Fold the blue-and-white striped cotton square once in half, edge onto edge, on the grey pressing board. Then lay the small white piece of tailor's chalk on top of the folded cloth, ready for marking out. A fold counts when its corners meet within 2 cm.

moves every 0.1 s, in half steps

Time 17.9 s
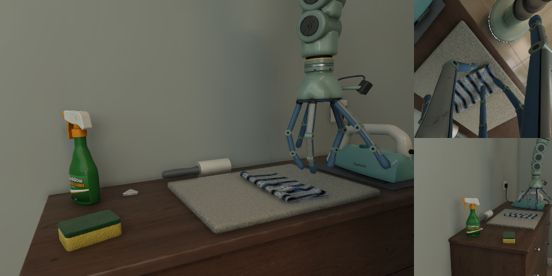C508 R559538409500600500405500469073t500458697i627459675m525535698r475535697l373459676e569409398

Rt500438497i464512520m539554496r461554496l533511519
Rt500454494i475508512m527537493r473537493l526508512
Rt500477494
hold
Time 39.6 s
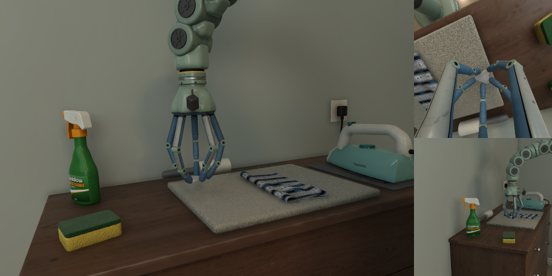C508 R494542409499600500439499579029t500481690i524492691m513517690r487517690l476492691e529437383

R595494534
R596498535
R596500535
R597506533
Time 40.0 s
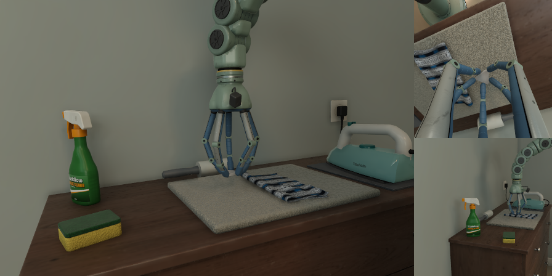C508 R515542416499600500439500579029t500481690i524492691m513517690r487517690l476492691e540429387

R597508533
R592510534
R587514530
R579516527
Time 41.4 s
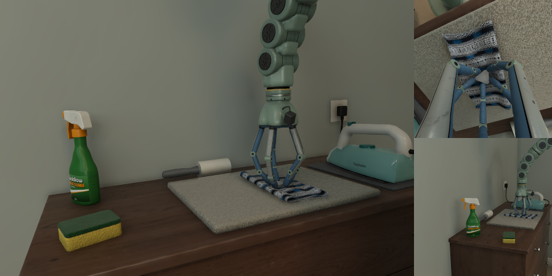C508 R542553426500600500439500579029t500481690i524492691m513517690r487517690l476492691e557432399

hold
Rt500499500m499498499r501498499l506502498
Rt500494501i499500499m502502500r499502500l501500499
Rt500488501i505498500m506508501r495507501l495498500
R500498500t500487501i508497500m507510501r493510501l492497500
Rt500491501i509497501l491497501
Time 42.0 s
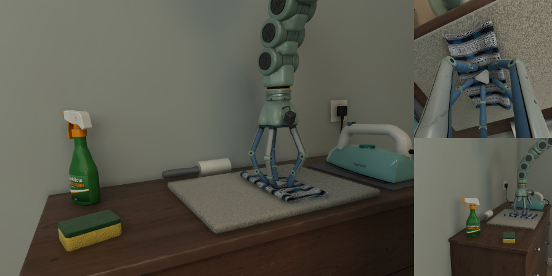C508 R542553426500600500439500579047t500470691i528491691m517524691r483523691l472491691e557432399

R500500500i505498501l495498501
hold
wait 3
R500498500
R500496500
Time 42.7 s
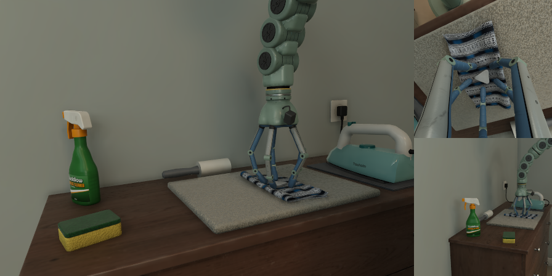C508 R542552426500600500439500579056t500466692i533489692m520528691r480528691l467489692e557431399

R500494500
R500488500
R500476500
R501458499
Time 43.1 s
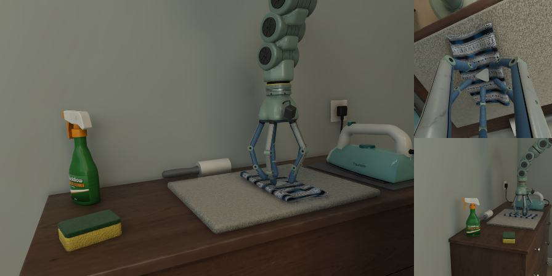C508 R542549426500600500439500579056t500466692i533489692m520528691r480528691l467489692e558429398

R505442491
R512426481
R520418470
R524420462
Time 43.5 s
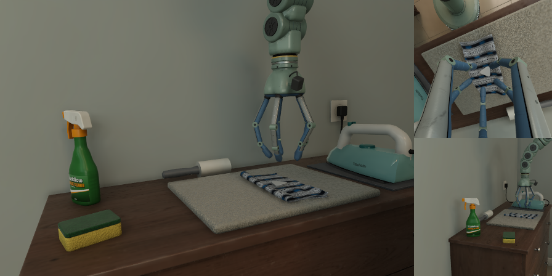C508 R545533421500600501439499579056t500466692i533489692m520528691r480528691l467489692e562417391

R521436465
R512466481
R505492494
hold
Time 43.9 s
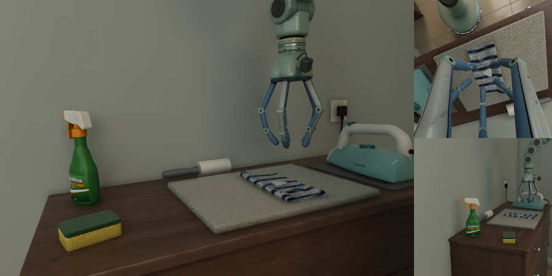C508 R547526418500600500439500579056t500466692i533489692m520528691r480528691l467489692e565410385

hold
hold
hold
hold
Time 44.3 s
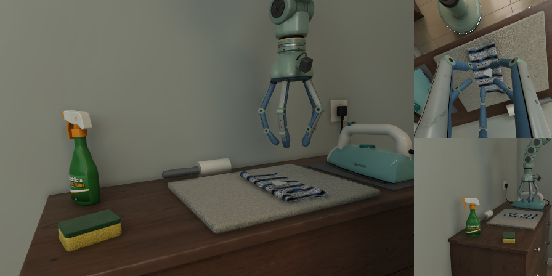C508 R547526417500600500439500579056t500466692i533489692m520528691r480528691l467489692e565410385

hold
hold
hold
hold
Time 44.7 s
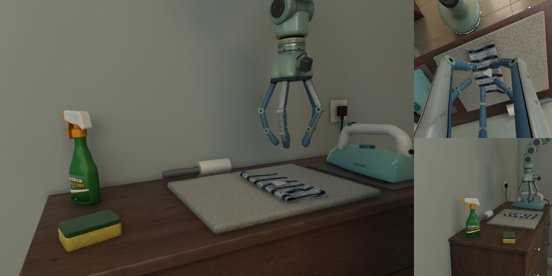C508 R547526417500600500439500579056t500466692i533489692m520528691r480528691l467489692e565410386

done
